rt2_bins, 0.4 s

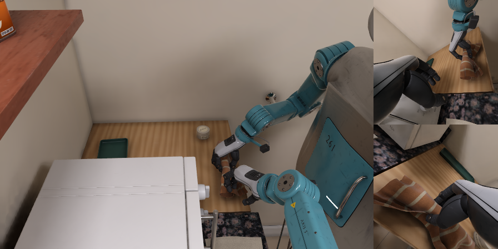R 314 -253 951, -5 0 -100, 100 -8 -5, 10, tips 16 32 124, 21 56 125, 4 57 125. L 334 -43 1068, 13 -22 -97, -49 84 -26, 35, tips 15 -21 124, 21 -72 125, 4 -71 125. Base. Camera 542 472 1704, -10 -79 -60, -99 13 0

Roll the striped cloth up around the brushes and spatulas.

0 134 127 139 128 124 128 255 128 128 128 128 128 128 128 128 128 128 128 128 128 128 128 161 128 128 128 128 128 128 128 128 128 128 128 128
